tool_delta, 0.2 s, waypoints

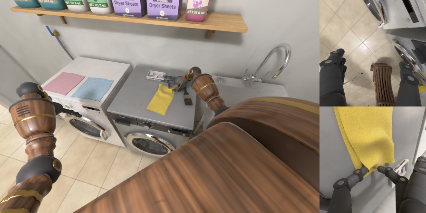R 92 643 698, -54 79 28, -73 -61 30, 23, tips 0 -22 144, 23 100 132, 0 19 146, -23 102 130. L -534 585 361, 0 100 0, 86 0 51, 126, tips 0 76 145, 23 -74 147, 0 -74 147, -23 -74 147. Camera 675, 0 78 62, 100 0 0

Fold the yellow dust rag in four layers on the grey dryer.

R500496500501499500491t500506501i500502498m500496501r500500500 L500499500
